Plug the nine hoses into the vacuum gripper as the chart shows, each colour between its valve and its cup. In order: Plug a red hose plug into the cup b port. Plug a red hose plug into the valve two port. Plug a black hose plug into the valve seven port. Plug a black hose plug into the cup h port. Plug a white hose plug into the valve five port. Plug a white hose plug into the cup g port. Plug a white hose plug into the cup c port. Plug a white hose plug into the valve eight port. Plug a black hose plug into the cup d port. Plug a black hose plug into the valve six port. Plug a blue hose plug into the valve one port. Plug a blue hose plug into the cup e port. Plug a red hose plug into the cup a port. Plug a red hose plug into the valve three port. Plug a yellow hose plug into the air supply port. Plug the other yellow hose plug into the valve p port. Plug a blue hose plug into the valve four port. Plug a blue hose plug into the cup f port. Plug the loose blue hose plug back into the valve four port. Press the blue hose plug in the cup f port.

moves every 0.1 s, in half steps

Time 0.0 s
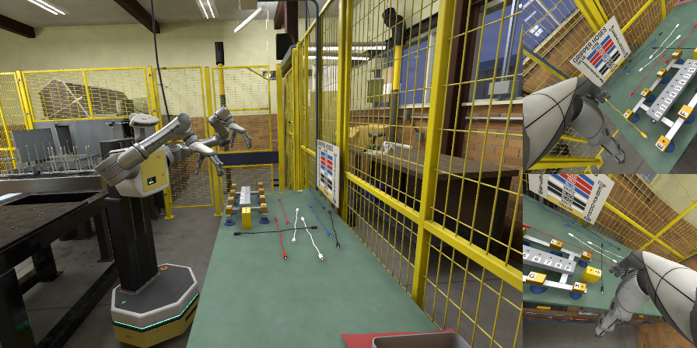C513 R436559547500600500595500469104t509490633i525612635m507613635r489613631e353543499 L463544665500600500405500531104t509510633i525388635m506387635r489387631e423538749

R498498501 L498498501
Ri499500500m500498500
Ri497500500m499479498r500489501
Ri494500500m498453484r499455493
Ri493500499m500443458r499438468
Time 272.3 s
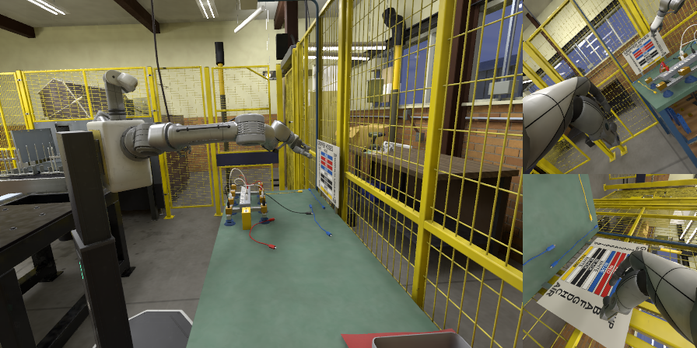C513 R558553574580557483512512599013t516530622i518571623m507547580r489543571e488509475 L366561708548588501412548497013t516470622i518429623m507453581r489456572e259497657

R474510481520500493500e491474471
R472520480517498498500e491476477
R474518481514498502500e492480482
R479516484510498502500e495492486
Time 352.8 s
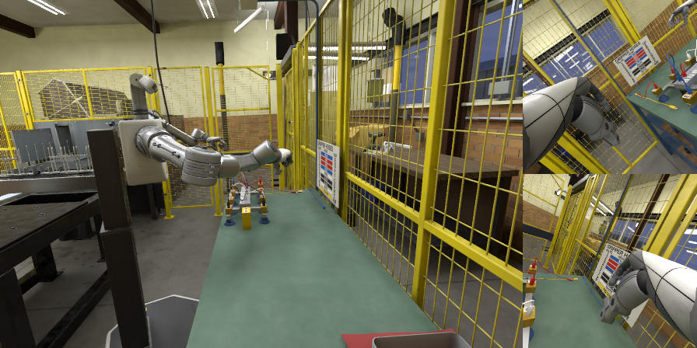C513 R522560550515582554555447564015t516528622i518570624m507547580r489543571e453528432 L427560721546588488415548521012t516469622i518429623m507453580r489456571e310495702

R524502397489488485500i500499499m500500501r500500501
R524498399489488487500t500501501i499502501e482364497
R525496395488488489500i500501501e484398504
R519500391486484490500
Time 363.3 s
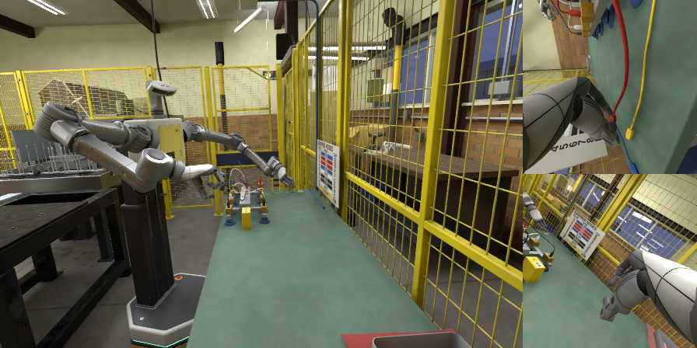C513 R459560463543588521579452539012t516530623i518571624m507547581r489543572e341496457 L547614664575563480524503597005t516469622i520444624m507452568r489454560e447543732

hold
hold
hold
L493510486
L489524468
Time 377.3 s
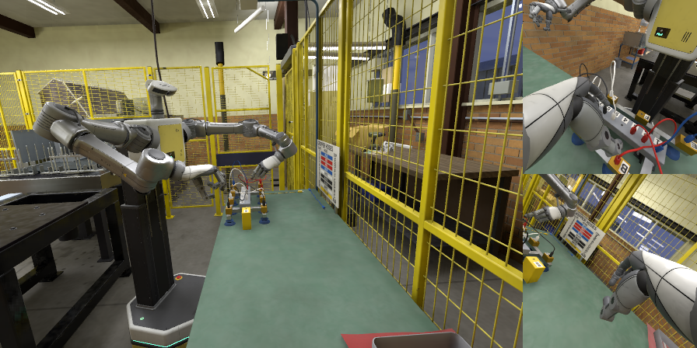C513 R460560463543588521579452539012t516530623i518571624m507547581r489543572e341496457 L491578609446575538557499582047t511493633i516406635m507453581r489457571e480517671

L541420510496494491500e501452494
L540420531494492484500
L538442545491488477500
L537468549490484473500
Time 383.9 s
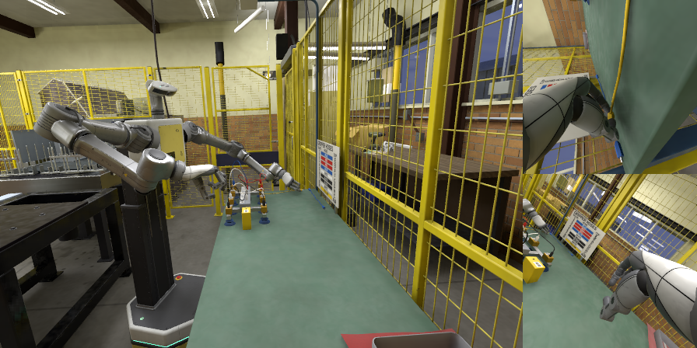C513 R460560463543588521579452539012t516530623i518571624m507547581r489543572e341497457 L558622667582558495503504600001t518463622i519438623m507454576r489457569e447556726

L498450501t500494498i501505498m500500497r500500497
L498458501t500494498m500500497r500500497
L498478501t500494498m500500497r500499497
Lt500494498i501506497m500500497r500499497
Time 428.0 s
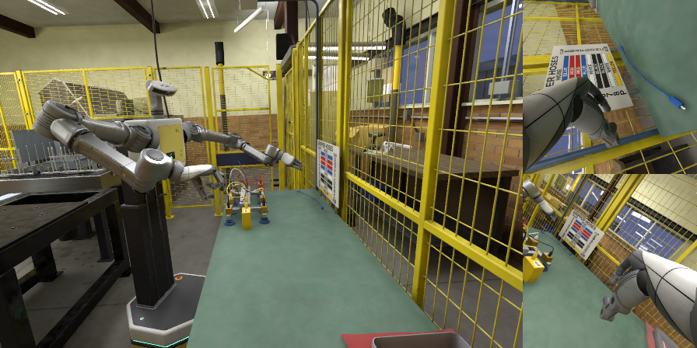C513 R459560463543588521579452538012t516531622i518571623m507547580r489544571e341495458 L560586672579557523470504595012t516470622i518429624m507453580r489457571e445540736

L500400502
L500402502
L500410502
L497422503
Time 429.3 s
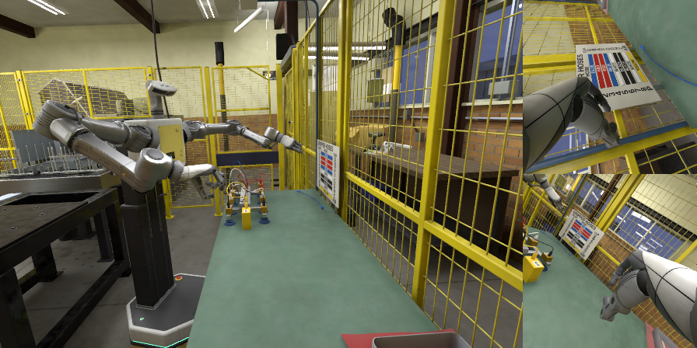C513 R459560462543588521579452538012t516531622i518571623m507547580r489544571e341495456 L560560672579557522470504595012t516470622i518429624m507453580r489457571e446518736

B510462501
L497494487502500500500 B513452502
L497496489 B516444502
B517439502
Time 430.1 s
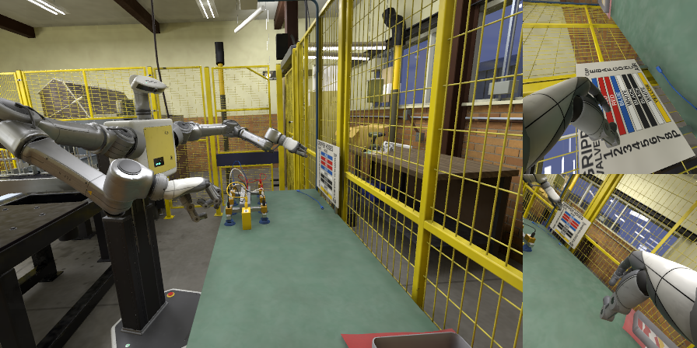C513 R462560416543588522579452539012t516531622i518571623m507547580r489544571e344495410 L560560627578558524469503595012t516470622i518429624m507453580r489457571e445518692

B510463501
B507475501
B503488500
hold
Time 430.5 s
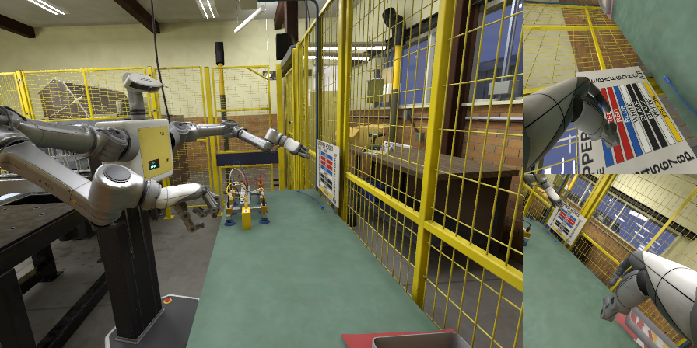C513 R463561404543588522578452539012t516531622i518571623m507547580r489544571e344495398 L561560615578558524468503595012t516470622i518429624m507453580r489457571e445518681

hold
hold
hold
hold
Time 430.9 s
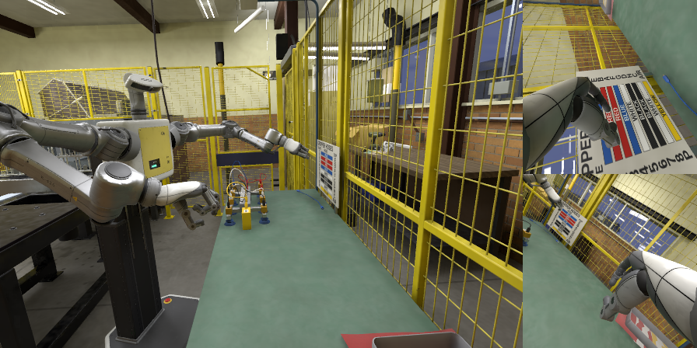C513 R463560406543588522579452539012t516531622i518571623m507547580r489544571e344495398 L561560616578558524469504595012t516470622i518429624m507453580r489457571e445518681

hold
hold
hold
hold
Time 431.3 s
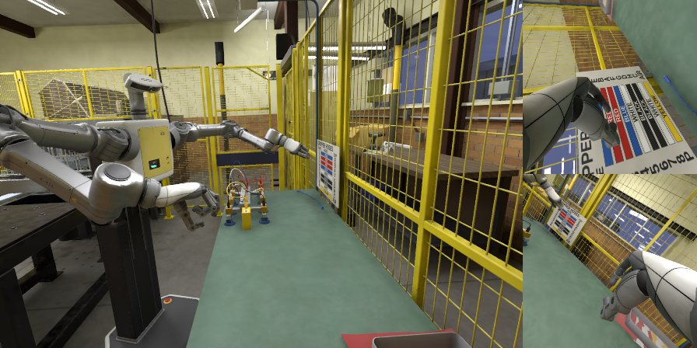C513 R463560405543588522579452539012t516531622i518571623m507547580r489544571e344495398 L561560616578558524469503595012t516470622i518429624m507453580r489457571e445518680

hold
L500502502500498500500
L509520515499490506500
L523554539496472516500e524518479
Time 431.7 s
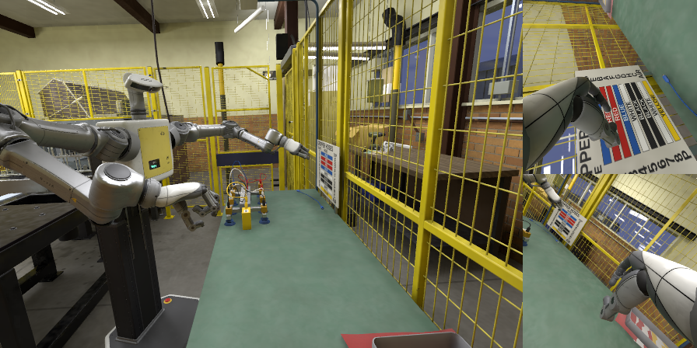C513 R463560405543588522579452539012t516531622i518571623m507547580r489544571e344495398 L561562617577559526466503594012t516470622i518429624m507453580r489457571e446519680

L537594567496452524500e536530466
L539630590496432530500e550542451
L532648609498414531500e558550436
L515648617502400525500e563556423
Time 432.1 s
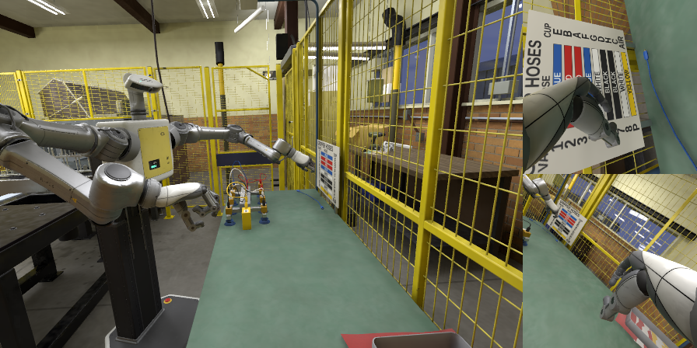C513 R463561405543588522579452539012t516531622i518571623m507547580r489544571e344496398 L568587636545573552428495569012t516470622i518429624m507453580r489457571e455526671

L497626617510394517500e560554412
L481596609517394506500e555554405
L470560592524402494500e551548404
L468528570529414485500e542542408
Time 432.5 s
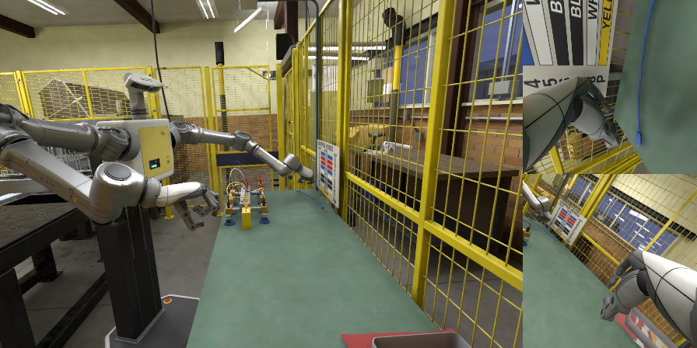C513 R463560405543588522579452539012t516531622i518571623m507547580r489544571e344495398 L563609659492569572401487502012t516470622i518429624m507453580r489457571e465536654

L471502550530430479500e534534416
L476486531526448480500e526526430
L483486516518468486500e517520449
L490490506510486492500
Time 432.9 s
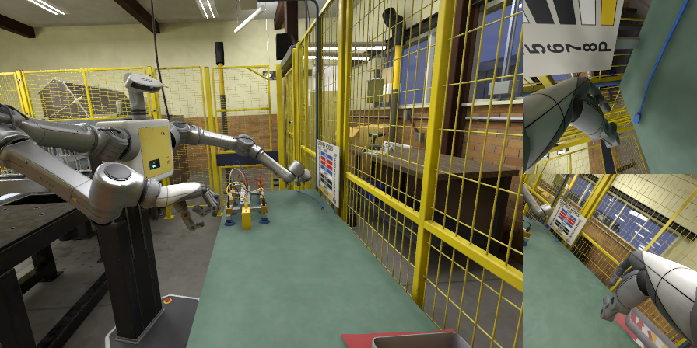C513 R463560405543588522579452539012t516531622i518571623m507547580r489544571e344495399 L558608667471559575407502463012t516470622i518429624m507453580r489457571e470541642

hold
hold
hold
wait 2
L497498503
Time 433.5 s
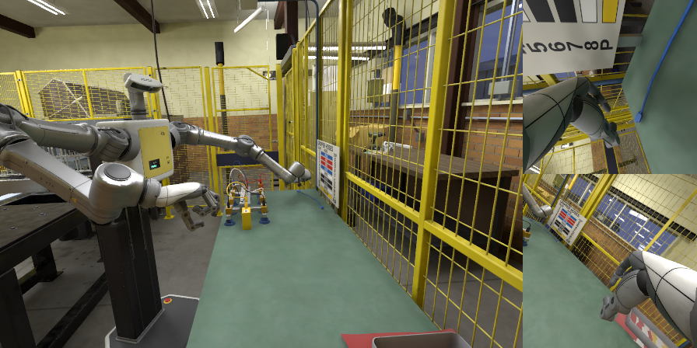C513 R463560405543588522579452539012t516531622i518571623m507547580r489544571e344495398 L558607667470558576408504461012t516470622i518429624m507453580r489457571e470541642

hold
hold
hold
L493520513500498500500
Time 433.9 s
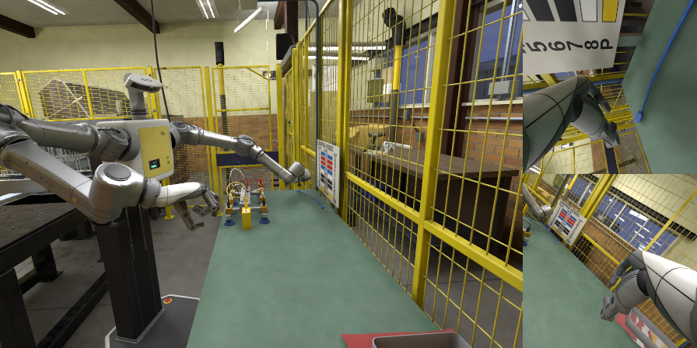C513 R463560405543588522579452539012t516531622i518571623m507547580r489544571e344495398 L558608667470558576408504461012t516470622i518429624m507453580r489457571e470541642

L488542522
L487558528
L487560526500498500500
L489554518
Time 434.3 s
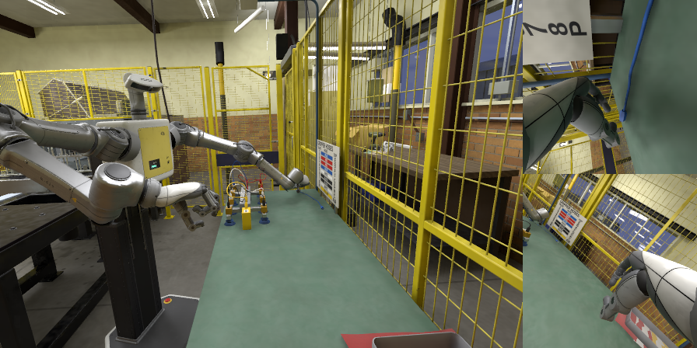C513 R463560405543588522579452539012t516531622i518571623m507547580r489544571e344495398 L555620672468558575409503459012t516470622i518429624m507453580r489457571e469549639

L494544507
L496532501
L496522501
hold
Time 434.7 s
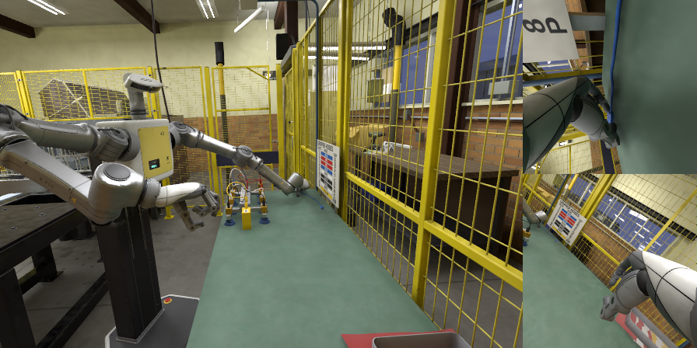C513 R462560405543588522578452539012t516531622i518571623m507547580r489544571e344495398 L555625673468557576409504459013t516470622i518429624m507453580r489457571e468556633

L496510501t500499500i500502500
Lt501496501i501505500
hold
Li501505500
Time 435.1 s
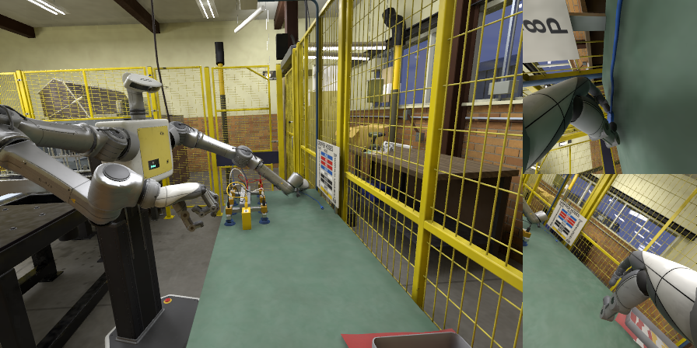C513 R462560405543588522578452539012t516531622i518571623m507547580r489544571e344495398 L555625673469557576409504459011t516469622i518432624m507453580r489457571e468556632

Lt501495500i501506500
Lt501494500i501506500
Li501507499
L495512503t501494500i501507499
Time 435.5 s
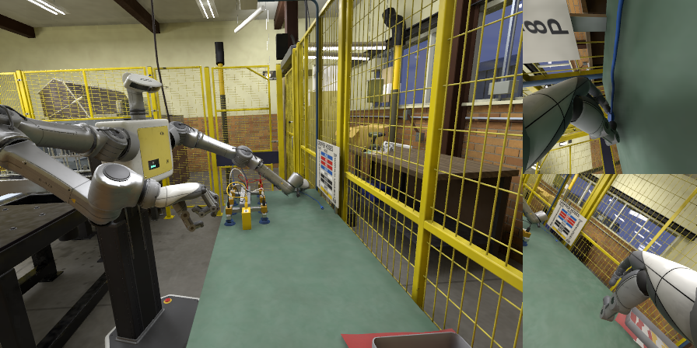C513 R462560405543588522578452539012t516531622i518571623m507547580r489544571e344496398 L555625673469557576409504459007t517467623i518435625m507453580r489457571e468556632

Lt501494500i501507499
Lt501494500i501507499
Lt501493499i501507499
L495504503t501496499i501504498
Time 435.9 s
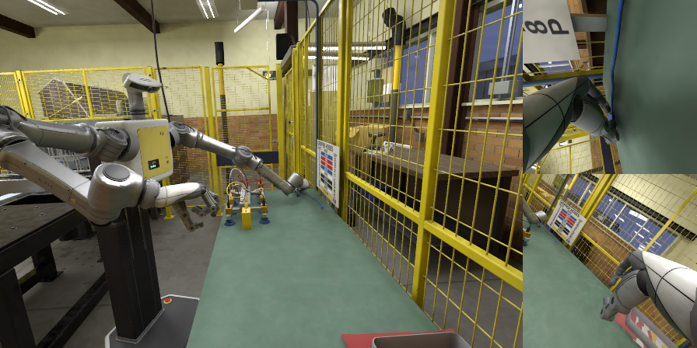C513 R462560405543588522578452539012t516531622i518571623m507547580r489544571e344496398 L555625673469557576409504460003t517464623i518437625m507453580r489457571e468556631

L495494503t501491497i502509495m500500498r500500498
L495480503t501487495i503514492m500500496r500500497
L495466503t501486495i503515492r500500497
L495452503t501487495i502513493m500500497r500500497e506460526
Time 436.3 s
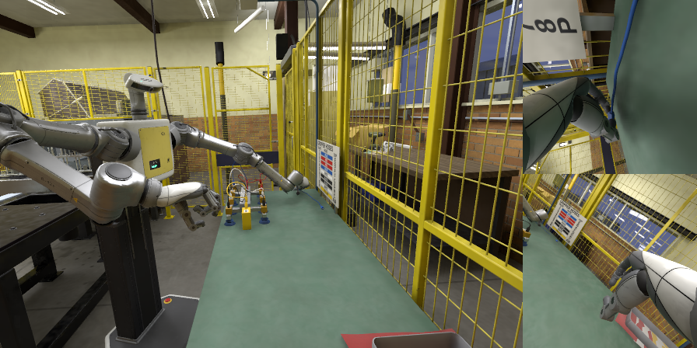C513 R463560405543588522579452539012t516531622i518571623m507547580r489544571e344495398 L555620673469558576409504460001t517463622i520438624m507453576r489457568e468552637

L495448503t501489496i501511494m500500497r500500497
L496464501t501490497i501510495m500500497r500500497
Lt501489496i502511494m500500497r500499497
L498500501500500502500t501490496i502510495m500500497r500499497
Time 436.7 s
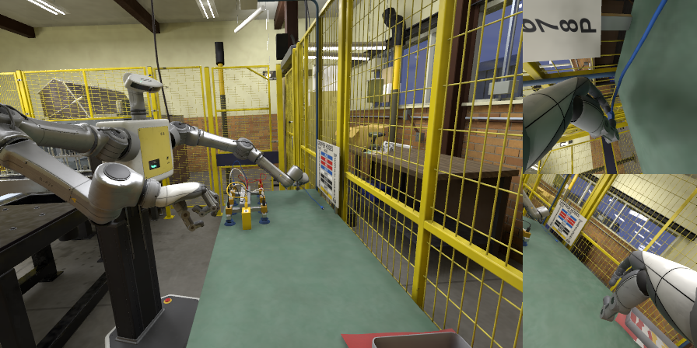C513 R463560405543588522579452539012t516531622i518571623m507547580r489544571e344495398 L555615673469558576409504460001t517463622i519438624m507453572r489456564e469546642

Lt501494498i501507497m500500497r500499497
Lm500499497
Lt501493498r500499498
Lt501493498m500499498
L496498499
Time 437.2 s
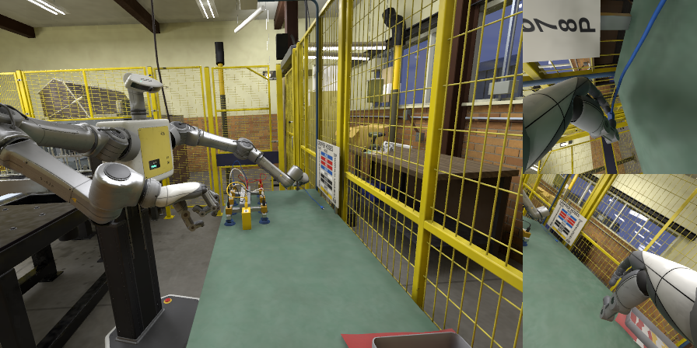C513 R463560405543588522579452539012t516531622i518571623m507547580r489544571e344495398 L555615673469558576408503460002t517464622i519438624m507452568r489455561e469546642

L491486487494506499500
L482470473488514497500
L473454462481522495500t501492498m500499500r500499500
L465446452476526496500t501491497i502508496
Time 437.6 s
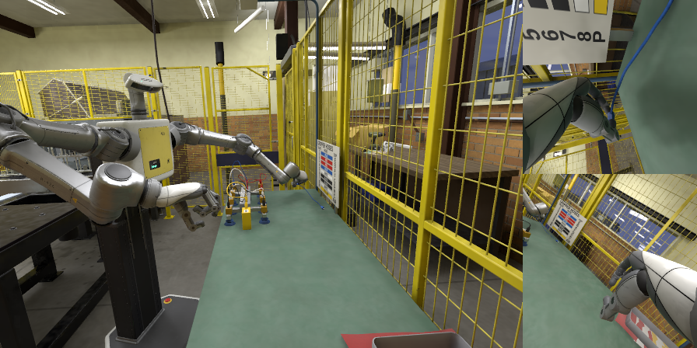C513 R463560405543588522579452539012t516531622i518571623m507547580r489544571e344495399 L553610667477563574405503469003t517464622i519438624m507452567r489454560e466538653

L464444445474526496500t501489496i502510495
L467448442472526497500t501488496i502511495e471444557
L470456439471524501500t501487496i502512494
L474460433471524501500t501486495i502514493
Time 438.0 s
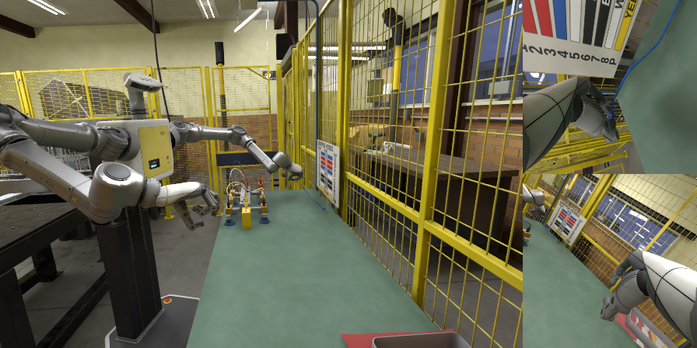C513 R463560405543588522578452539012t516531622i518571623m507547580r489544571e344495398 L547601657491575565401501485002t517463622i519438624m507451567r489454560e458525667

L477468430468524502500t501486495
L479472429466522504500t502486495
L480476427466520504500t502486495
L482478425468520504500t502486495e491478510
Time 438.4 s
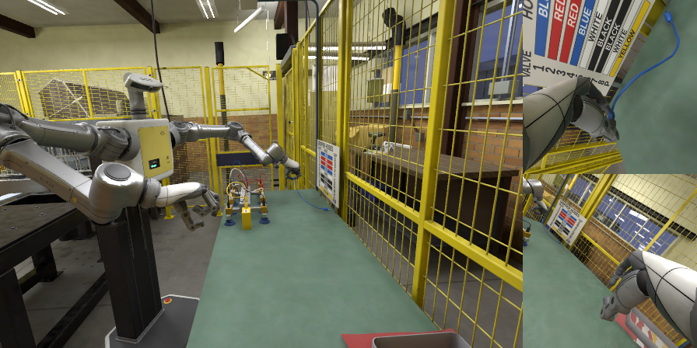C513 R463560405543588522579452539012t516531622i518571623m507547580r489544571e344495398 L543595641500587549400499502002t517463622i519439624m507451567r489454560e453520673

L481482427467520506500t502486495
L478484432465518508500t502486495
L468484440465518508500t502486495
L459482450465518510500t502486495
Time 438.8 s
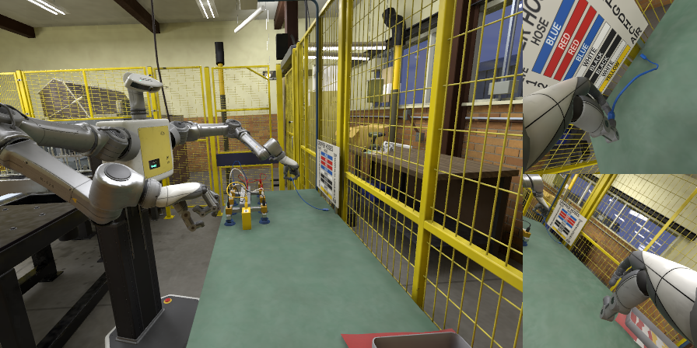C513 R463560405543588522579452539012t516531622i518571623m507547580r489544571e344495398 L538592624501597525402496518002t517463622i519439624m507451567r489454560e450517676

L452480461465516510500t502486495
L446478470463514509500t502486495
L438478476464514511500t502486495
L434476483464514513500t502486495
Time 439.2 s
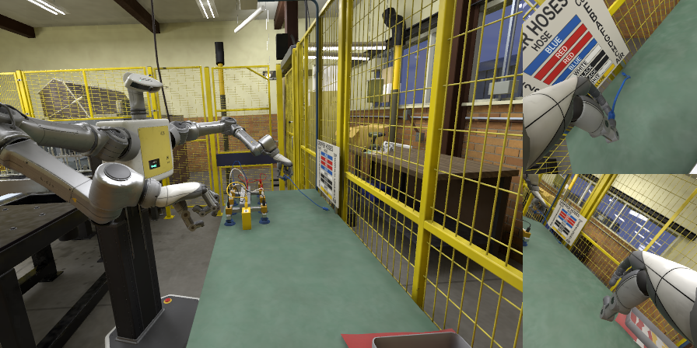C513 R463560405543588522579452539012t516531622i518571623m507547580r489544571e344495398 L527588615496600501405496530002t517463622i519439624m507451567r489454560e443512682

L428476492464514513500t502486495
L422476499464514513500t502486495
L417476502464512513500t502486495
L413478502464512513500t502486495
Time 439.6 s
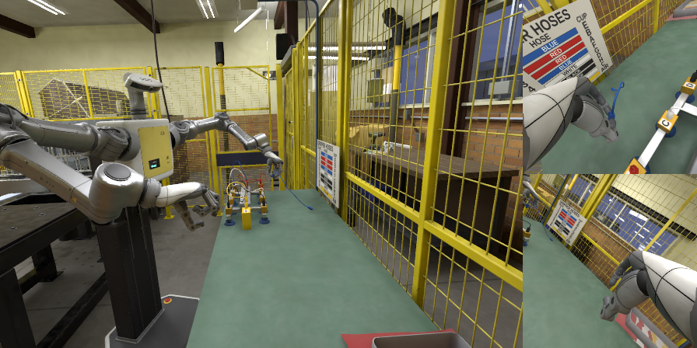C513 R463560405543588522579452539012t516531622i518571623m507547580r489544571e344495398 L511584613486596477408496540002t517463622i519439624m507451567r489454560e431504689

L408484503465512516500t502486495
L402490502465510516500t502486495
L399506499470508513500t502486495
L399522499477508511500t502486495
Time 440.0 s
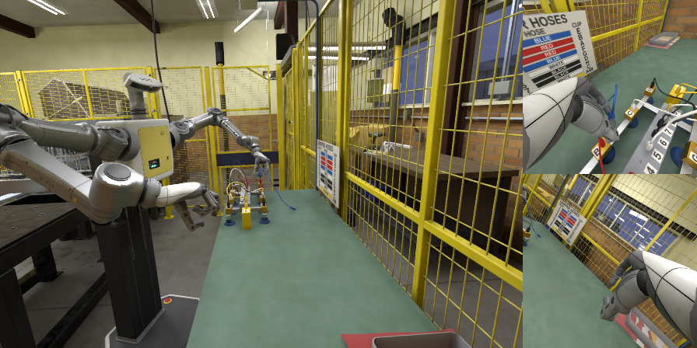C513 R463560405543588522579452539012t516531622i518571623m507547580r489544571e345495398 L491582612475587457412498547002t517463622i519439624m507451567r489454560e419497693

L405542499483506508500t502486495
L420556498488504507500t502486495
L451562498t501488496i502511495
L480554499497502503500t501489496i502510495
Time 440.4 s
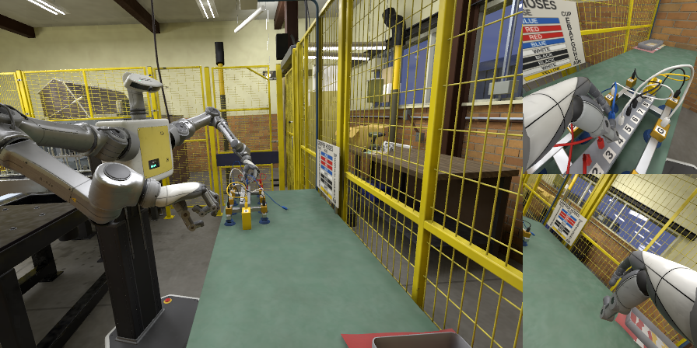C513 R463560405543588522579452539012t516531622i518571623m507547580r489544571e345495398 L475592611470581450413499549002t517463622i519439624m507451567r489454560e416498695

L496532501t501491497i502509496
L498512501t500494498i501506497
Lt501493498
Lt501493498
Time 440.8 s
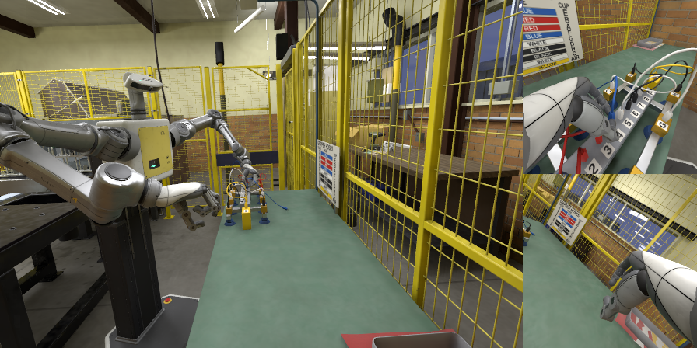C513 R463560405543588522579452539012t516531622i518571623m507547580r489544571e345495398 L474597611469581450413498550003t517463622i519438624m507451567r489454560e418500695

hold
hold
L497502503499506496500
L495506505498510493500e507506498
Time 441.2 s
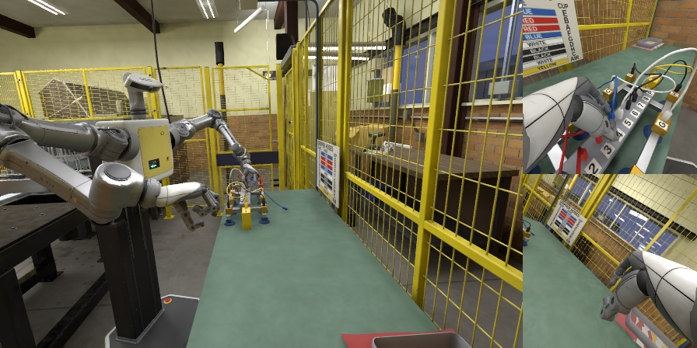C513 R463560405543588522579452539012t516531622i518571623m507547580r489544571e345495398 L474597612470581450414499551003t517463622i519438624m507451567r489454560e418501695

L495510505497508495500
L498510501
L498512501
L498510501
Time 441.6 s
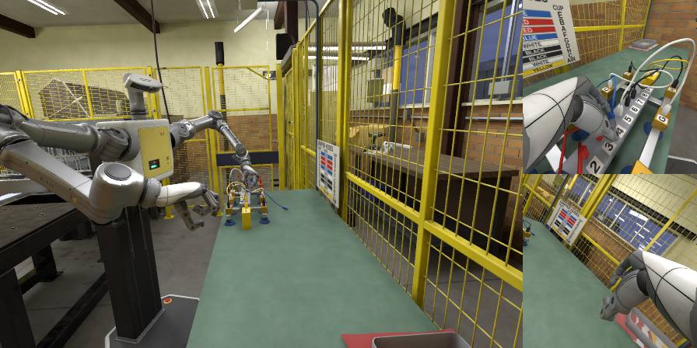C513 R463560405543588522579452539012t516531622i518571623m507547580r489544571e345496398 L474599612470581450416502554003t517463622i519438624m507451567r489454560e419502694

L498508501t500493498
L498506501
L498504501
Lt501493498i502508497
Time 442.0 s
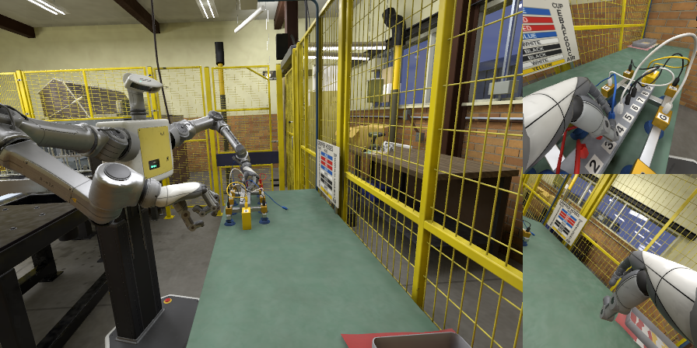C513 R463560405543588522579452539012t516531622i518571623m507547580r489544571e344496398 L474601612470581450416502554003t517463622i519438624m507451567r489454560e420503694

Lt501491497i502509496
Lt501490497i502511495
Lt501487495i502514493
L498504501t502480492i503519489m500501501
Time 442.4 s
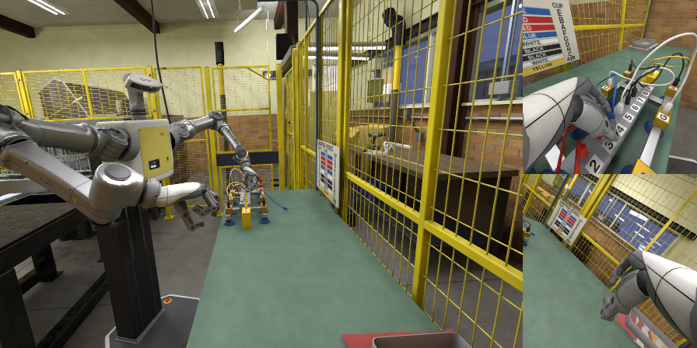C513 R463560405543588522579452539012t516531622i518571623m507547580r489544571e345496398 L474601612470581450416502554002t517463622i519438624m507451567r489454560e420503694

L498506501t502478491i504521487
L500510502t502478491
L500512500t502478491m500499500
L498514500t502478491
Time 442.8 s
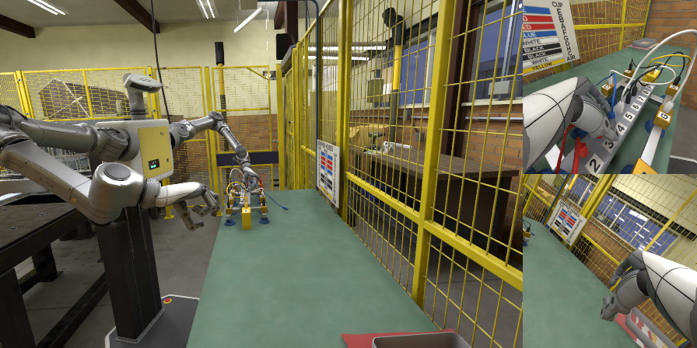C513 R462560405543588522579452539012t516531622i518571623m507547580r489544571e345496398 L474602612470581450416502554001t517463622i519439623m507452568r489454560e420504694

L498514500t502478491
Lt502478491
Lt502478491
L498506501t502478491
Lt502478491
Lt502478491
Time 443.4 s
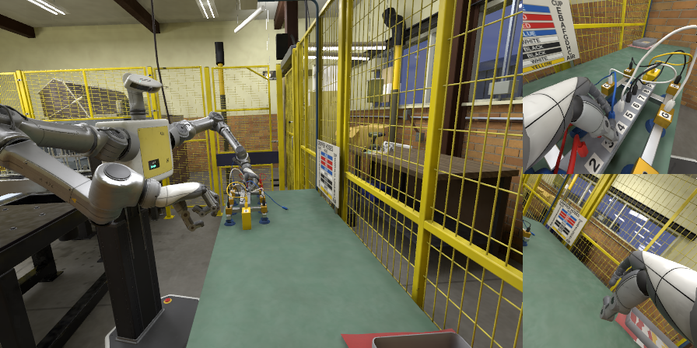C513 R463560405543588522579452539012t516531622i518571623m507547580r489544571e345496398 L474603612470581450416502554002t517463622i519439623m507451568r489454560e421505694

Lt502478491
L498502501t501484494i502514492m500501502r500501502
L498498500t500497499i500501498m500502508r500501506
Lt499505500i499491500m500503508r500504508
L500494502t499507501i499490501m500500508r500503508
L503478511t499507501i499491501m500499505r500501507
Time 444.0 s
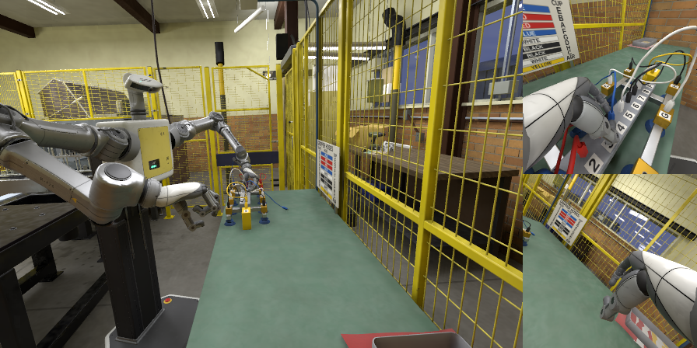C513 R463560405543588522579452539012t516531622i518571623m507547580r489544571e345496398 L474603612470581450416502554006t517466622i518434623m507454576r489457568e420504694

L511460521t500502500i500498500m500500502r500499505
L516438525t500503500i500498500m500500501
L521420522t499506500i499495500m500500501r500500499
L524406512500502498500t499509500i499491500r500500498
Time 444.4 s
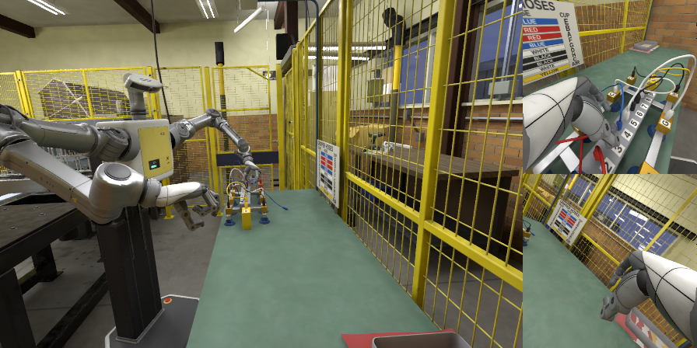C513 R463560405543588522579452539012t516531622i518571623m507547580r489544571e344496398 L477591616470581450416502554016t516472622i518426624m507453580r489457573e416498695

L524398502501504496500t498511501i498490501
L525394490501508494500t498511505i499490505
L532398481504512493500t497511508i499490508
L541420475507518487500t498509509i500490509
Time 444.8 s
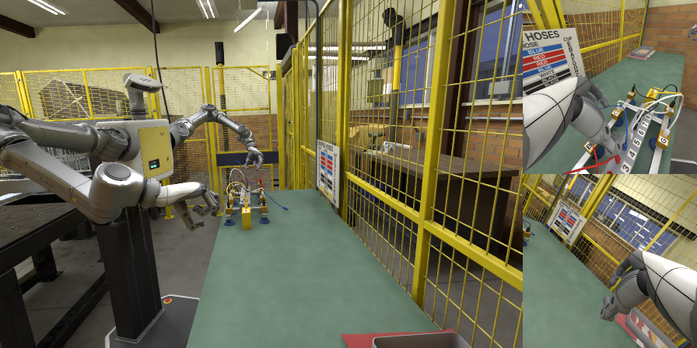C513 R463560405543588522579452539012t516531622i518571623m507547580r489544571e345496398 L483569615471584454419504559038t513486628i516412629m507453580r489457572e412490694

L549444471511524482500t498507505
L551468470512528478500t499503502
L551484470514526477500t499502500
L549496471515524475500t500499500
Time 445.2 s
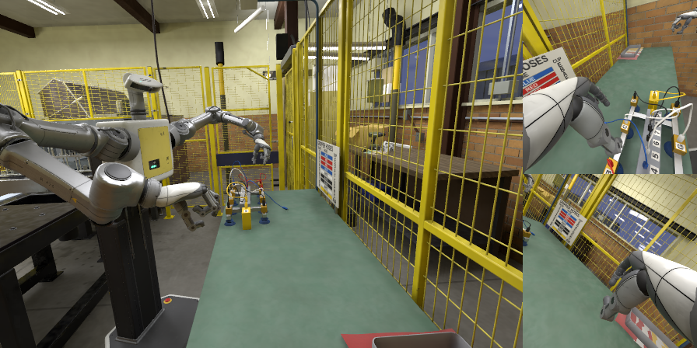C513 R463560405543588522579452539012t516531622i518571623m507547580r489544571e345496398 L494562609476591467432508573047t512493633i516406635m507453580r489457572e421496692

L545500470515524475500t501497498i500502498
L542504472517524473500t502492493i500505495e553524478
L542508472517522473500t502490490i500508492
L544512472517520473500t502490492i500509491
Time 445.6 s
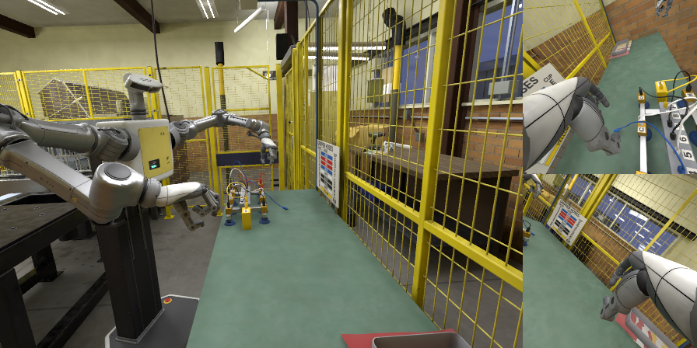C513 R463560405543588522579452539012t516531622i518571623m507547580r489544571e344496398 L505563604488598482448510585035t514484626i516412629m507453580r489457572e431501688

L544518472519520474500t502491496i501509494
L544528472520518472500t501493499i501509498
L544538472520516470500
L547558471518516471500i500505500
